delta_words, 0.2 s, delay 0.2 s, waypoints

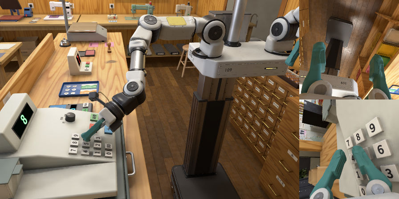R -168 433 514, -68 41 -61, -19 71 68, 11. L 441 226 612, 0 100 0, -99 0 -15, 72. Camera 610, 1 51 86, 100 -3 0

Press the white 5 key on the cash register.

R left 2 down 14 tipaway 0
